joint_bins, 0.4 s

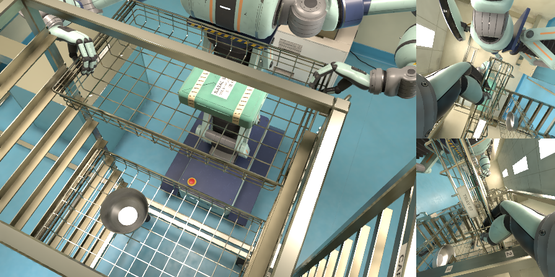R joints 23 56 10 114 -61 82 105, 452 -283 1225, 50 45 -74, -25 89 37, 5, tips 14 35 124, 21 56 124, 4 54 124, -13 55 121. L joints 78 123 -78 129 -8 73 55, 259 331 1238, 46 -57 -67, 34 82 -47, 1, tips 15 -40 123, 22 -58 124, 4 -54 124, -12 -57 120. Torso joints 511. Camera 938 327 2044, -45 -21 -87, -42 91 0

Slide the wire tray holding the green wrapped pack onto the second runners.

104 127 156 147 133 131 136 79 129 118 129 128 144 129 128 141 129 129 138 128 128 129 129 127 129 129 129 0 128 128 128 128 128 128 128 128 128 128 128 128 127
